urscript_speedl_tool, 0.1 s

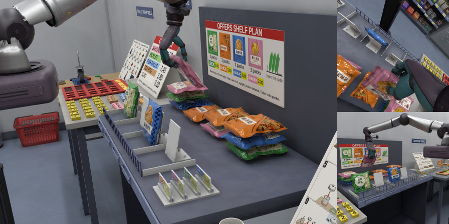R 18 285 1547, 39 91 13, -87 41 -28, 28, tips 16 25 124, 22 68 126, 4 68 125, -12 69 121, -27 68 109. Base. Camera 527, -3 30 95, 100 8 0

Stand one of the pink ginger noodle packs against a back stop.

speedl(in_tool([-0.001, 0.001, -0.006, 0.00, 0.00, 0.00]), a=5)
rq_move(219)
set_thumb([0.000, 0.000, 0.000])
set_index([0.000, 0.000, 0.000])
set_middle([0.000, 0.000, 0.000])
set_ring([0.000, 0.000, 0.000])
set_little([0.000, 0.000, 0.000])
set_base([0.000, 0.000, 0.00])
